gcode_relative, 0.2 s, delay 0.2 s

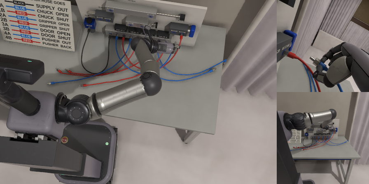R 466 -519 990, 34 -49 -80, -27 -87 41, 3, tips 16 27 91, 15 47 92, 6 38 53, -9 36 47. Base. Camera -178 -425 2281, 30 4 -95, 9 -100 -2

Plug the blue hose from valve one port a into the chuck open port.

G91 G1 X16.2 Y-1.1 Z-9.0 A-0.1 B0.4 C0.6 S0.0
